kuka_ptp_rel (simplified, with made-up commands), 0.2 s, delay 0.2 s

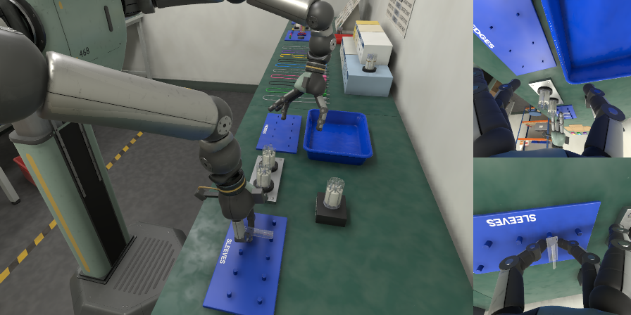R joints 98 41 -124 102 -49 -6 59, 563 -207 30, 20 12 -97, -1 99 12, 14, tips 0 -17 145, 23 91 138, 0 15 147, -23 95 135. L joints 95 25 -115 54 -70 39 -81, 643 202 106, -15 -34 -93, 92 -39 0, 105, tips 0 62 145, 23 -102 129, 0 -61 147, -23 -102 129. Torso joints 732. Base. Camera 664 -664 568, -21 79 -58, 97 24 -3

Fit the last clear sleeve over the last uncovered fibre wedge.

R: PTP_REL {A1 0.33, A2 0.06, A3 0.30, A4 0.31, A5 -0.54, A6 0.06, A7 0.77}
R: GRIP(0.5)
L: GRIP(106.0)
